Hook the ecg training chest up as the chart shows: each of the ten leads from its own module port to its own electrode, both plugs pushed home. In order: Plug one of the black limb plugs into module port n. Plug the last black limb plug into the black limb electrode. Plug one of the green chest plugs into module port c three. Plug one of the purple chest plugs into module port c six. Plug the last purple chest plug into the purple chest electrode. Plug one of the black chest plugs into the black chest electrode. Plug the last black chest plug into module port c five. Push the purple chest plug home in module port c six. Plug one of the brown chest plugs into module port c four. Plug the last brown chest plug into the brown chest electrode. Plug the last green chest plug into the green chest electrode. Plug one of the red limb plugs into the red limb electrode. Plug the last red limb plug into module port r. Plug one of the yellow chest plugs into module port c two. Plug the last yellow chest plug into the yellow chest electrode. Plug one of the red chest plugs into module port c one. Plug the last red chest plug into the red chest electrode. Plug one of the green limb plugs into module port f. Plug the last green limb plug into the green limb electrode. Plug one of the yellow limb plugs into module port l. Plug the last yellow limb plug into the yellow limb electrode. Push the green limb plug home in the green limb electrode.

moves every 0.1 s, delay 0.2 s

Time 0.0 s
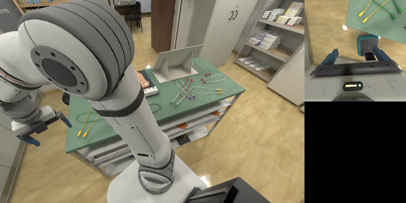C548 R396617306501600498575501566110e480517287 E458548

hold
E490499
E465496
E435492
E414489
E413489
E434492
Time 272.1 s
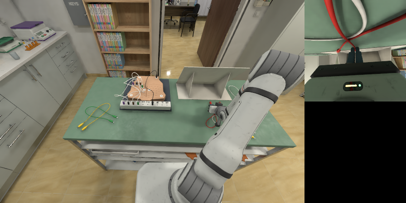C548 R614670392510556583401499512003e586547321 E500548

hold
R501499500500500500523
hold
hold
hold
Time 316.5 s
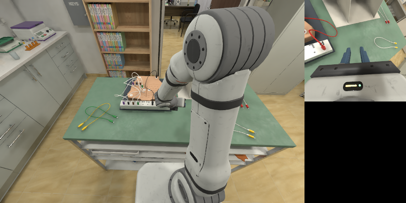C548 R545641371557571542581460457028e527520297 E500548

R535505491485496490500
R535505491485496490500
R534504491485496491500
R534502490485496492500
R535501490484496493500
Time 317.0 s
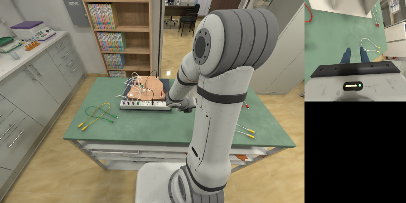C548 R566644364568568527573434481028e532521301 E500548

R535501490484496494500
R534502491484496494500
R534503491483496494500
R535504492483496495500
R536504492483496496500
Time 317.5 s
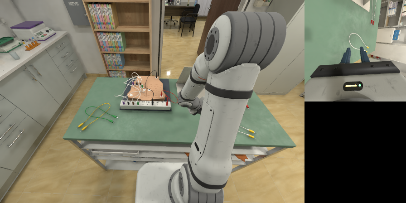C548 R583646359574566514566425505028e539523305 E500548

R535503491483497497500
R534503490483497498500
R534502491483497498500
R534503491482496499500
R534503492482496500500
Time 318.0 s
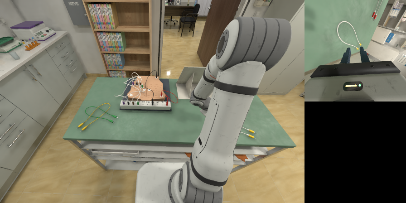C548 R604648352578563497559428536028e548526310 E500548

R534503492483497500500
R534502491483497501500
R533501490482497502500
R533501491483497502500
R534502491483497503500
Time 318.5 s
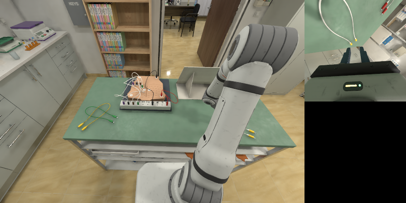C548 R623649347578560481557445561028e559530314 E500548

R534503492483497504500
R534503492483497504500
R533503492483497505500
R534503492483497506500
R533510491484498506500
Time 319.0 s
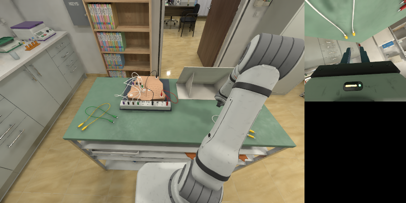C548 R641650341575557466556472578028e570536317 E500548

R531518492485498506500
R521527495490498505500
R511530497495499502500
R504525498498499500500
R500517500
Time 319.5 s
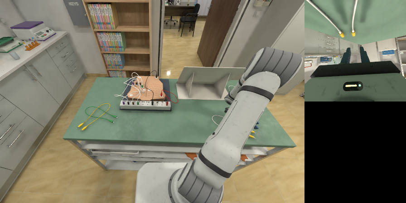C548 R656658337570556455555499584028e582546322 E500548

R499509500
hold
hold
hold
R499502500
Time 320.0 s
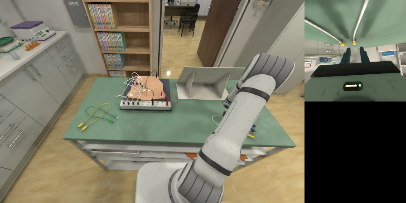C548 R656665337570555455554499584028e586552326 E500548

R499504500500501500500
R500507500
R500509499500501500500
R500510499
R500509500500501501500
R500506500
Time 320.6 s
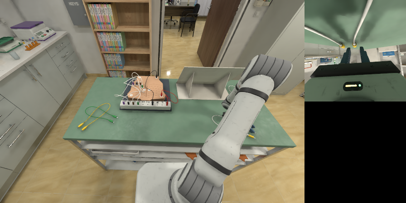C548 R656668337570555454555499583028e587554327 E500548

R500504499501501500500
hold
R499500500
hold
hold
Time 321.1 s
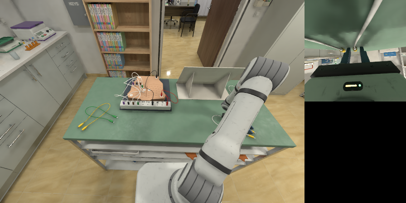C548 R656671337569556453556499583028e588556328 E500548

hold
R500500500500500500472
hold
hold
hold
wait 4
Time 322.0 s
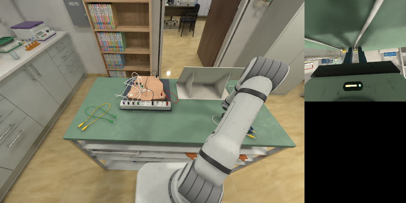C548 R656671337569555453556499583017e588556328 E500548

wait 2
R499490502
R496479504
R490466505502501499500
R484460505505503498500
R482465504510505497500
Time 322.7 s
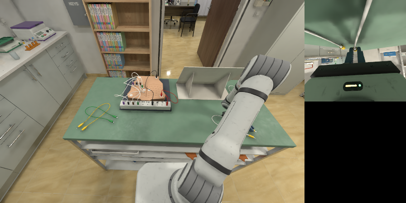C548 R655666338569556454556499583011e586553327 E500548

R481475503514507496500
R481482502516508495500
R480484502516508495500
R479485502515508496500
R479486501515508496500
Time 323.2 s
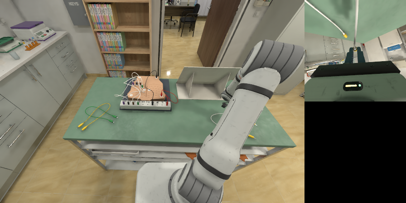C548 R647652340569559458562482576011e575539319 E500548

R479486502516508496500
R479486502516509497500
R480485502516509498500
R480485503516508498500
R480485503516508498500
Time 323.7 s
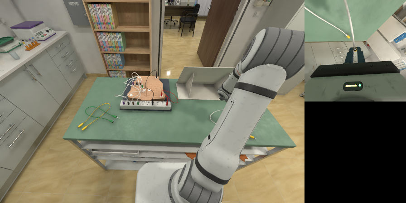C548 R634644342568565467571454554011e566530311 E500548

R480486503516509498500
R480485502516509498500
R480485501516509499500
R480485501516509500500
R480485500515509500500
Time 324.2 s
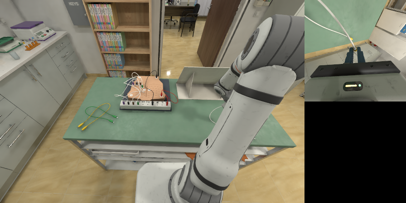C548 R623636344566571477575439526011e557523301 E500548

R480485501515509500500
R480485502516509501500
R480485503516509501500
R480485503516509501500
R481486504515509502500
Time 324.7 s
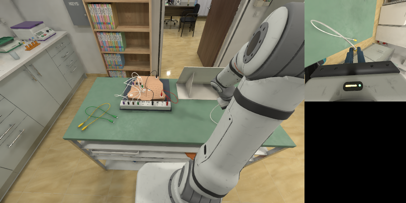C548 R612628346564576488576436494011e549518289 E500548

R481486504515509503500
R480486503515509503500
R478485502515509503500
R478484502516510504500
R480484502515510504500
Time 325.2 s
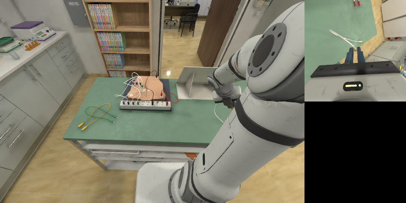C548 R601620349560580500575444464011e542515277 E500548

R480485501515509505500
R479486502515509505500
R480486503515509506500
R481486504514509506500
R481486503514509506500
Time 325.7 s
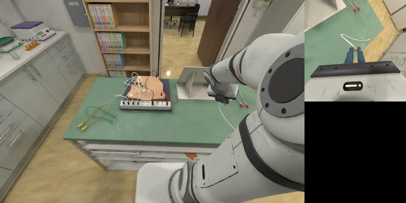C548 R590611351555583513569464437011e538514263 E500548

R479486502514509507500
R474485502514509507500
R468486504512507507500
R461493504509503505500
R456500504505499503500
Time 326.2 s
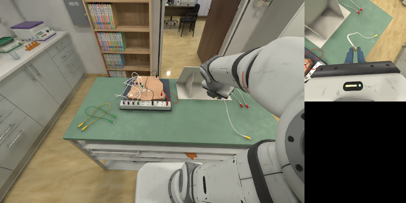C548 R579603353549583527559491420011e535515251 E500548

R452505505502496502500
R450507507500495501500
R450509506499494500500
R451508504499494500500
R451508502500494501500
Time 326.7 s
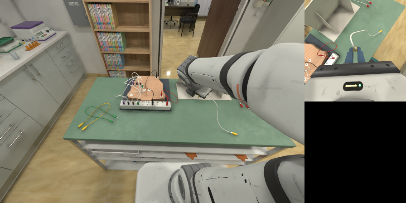C548 R555602356544583535560502420011e540515249 E500548

R451508502500494501500
R451508502499494500500
R451509502499494500500
R452510503500494501500
R455511505500494501500
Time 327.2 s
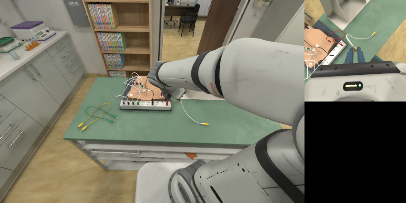C548 R531606357541583538567501426011e541514258 E500548

R458514510500491500500
R460518517500488500500
R465522525499486500500
R469525530499485500500
R472527533500484501500
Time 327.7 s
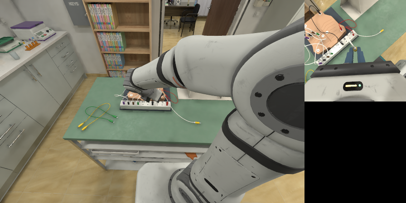C548 R504613361534583544578501437011e533514270 E500548

R473529533501484501500
R475530532501484500500
R477531531500485500500
R480535528500486500500
R485537523500488500500
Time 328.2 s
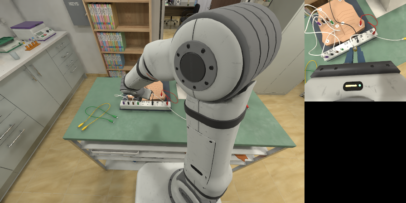C548 R489626375522583551591502458011e520518288 E500548

R492525513
hold
R501500500
R501500500500499500500
hold
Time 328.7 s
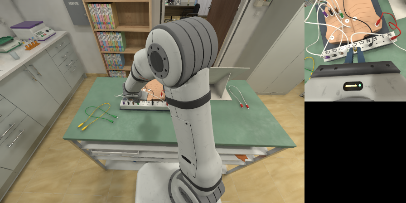C548 R481641386513583554597501475011e512524300 E500548

hold
R500514504500498500500
R499527508500497500500
R499527507
R499517503
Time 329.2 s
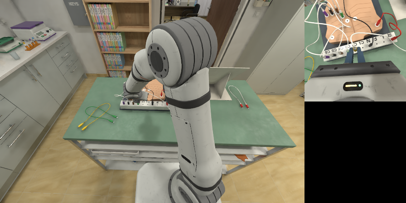C548 R481642386512583554597502476011e511525302 E500548

R500508499
hold
R501501500
hold
hold
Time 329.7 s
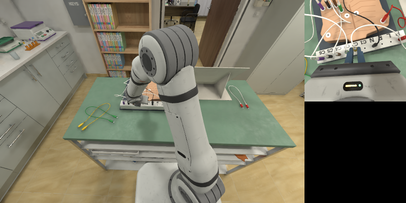C548 R481652388511583554598501479011e508529308 E500548

hold
hold
hold
hold
hold
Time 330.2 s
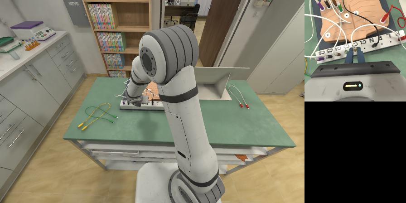C548 R481652388511583554598501479011e508529308 E500548

hold
R501501500
R502502500
R502503500
R501503500
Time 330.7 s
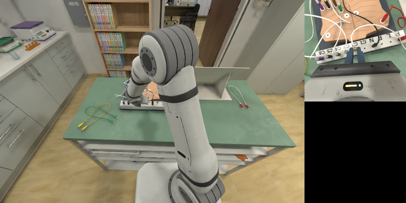C548 R481652388511583554598501479011e508529308 E500548

R500503499
R500503499
R500503500
R500503500
R501503500
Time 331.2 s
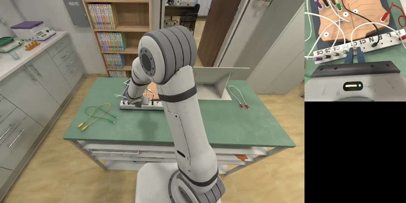C548 R482654388511583554598501479011e508530309 E500548

R501503500
R501502499
hold
hold
hold
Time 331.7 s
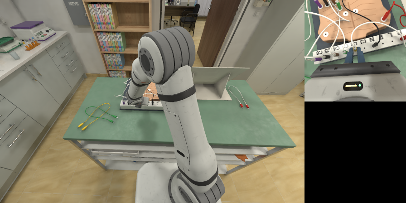C548 R482655388510583555598502479011e507530309 E500548

hold
hold
hold
hold
hold
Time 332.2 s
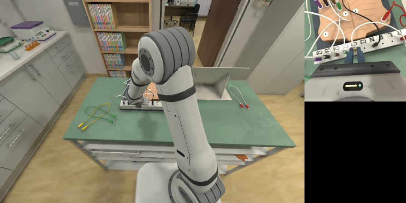C548 R482655388510583555598502479011e507530309 E500548

hold
hold
hold
hold
hold
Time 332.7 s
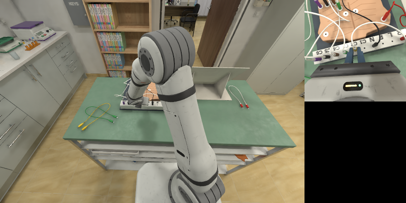C548 R482655388510583555598502479011e507530309 E500548

hold
hold
hold
R501504499
R500506499
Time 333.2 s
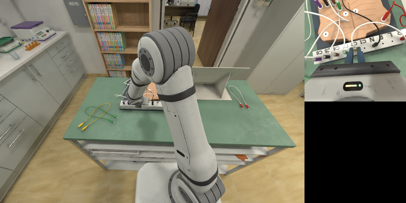C548 R482655388510583555598502479011e507530309 E500548

R500507500
R500507500
R501509500
R501510500
R501510500
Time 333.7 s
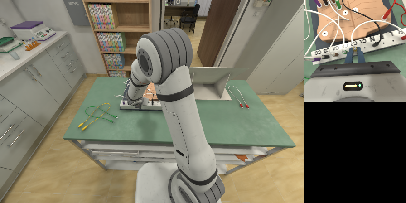C548 R481656389511583555598502479011e506531311 E500548

R501510500
hold
hold
hold
hold
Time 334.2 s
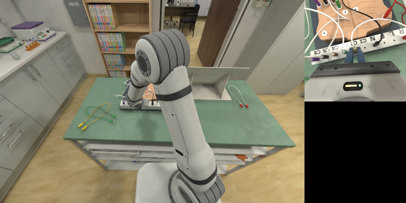C548 R481658389511582556598502479011e505532312 E500548

R501506501
R501502501
R500499501
R500497501
R500496501
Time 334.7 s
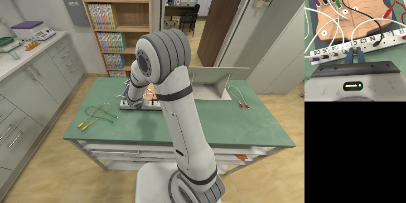C548 R482657388511583555598502479011e506531311 E500548

hold
hold
R500496501501500500514
R500496500501500500509
hold
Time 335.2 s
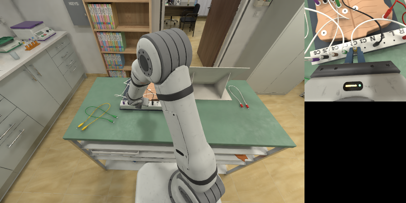C548 R482657388511584553598501479011e506531311 E500548

R500497500
R500499499
R499494496
R498488491
R498483487
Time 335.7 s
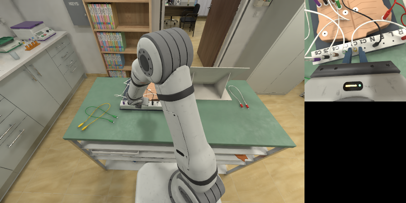C548 R482656388511584554598501479020e507531310 E500548

R498481486
R499484488
R498489491
R498494496
R499497498
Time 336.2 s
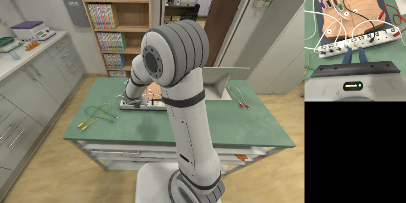C548 R480647382510583554598502479020e510526302 E500548

hold
hold
hold
R501489498500500500510
R504479496500499498500
R514479492498496493500
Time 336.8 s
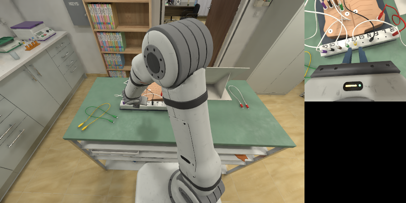C548 R480646381510583554598501479020e510525300 E500548

R523487490496494487500
R528495491495493484500
R528501492494493484500
R528503492493494485500
R529502492493494485500
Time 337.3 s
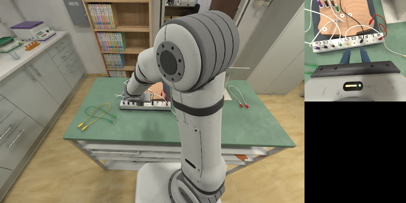C548 R489639377520584551598485487030e516521294 E500548

R528502492492493485500
R527502493492493486500
R528503493491493486500
R529502493490494486500
R528502493490494487500
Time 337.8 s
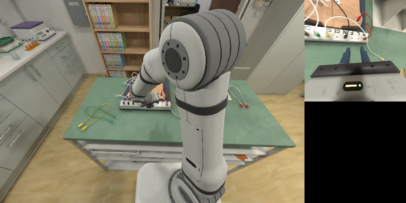C548 R504641372536582543591458503030e518521294 E500548

R527503494489493487500
R529503493488494488500
R529503492488494489500
R529502491488494489500
R529501491487494489500
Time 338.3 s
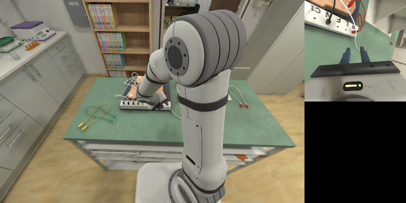C548 R520643368551580532577441525030e520521297 E500548

R529502493486494490500
R529502494486494490500
R528502494486494491500
R527502493485495491500
R526502493485495492500
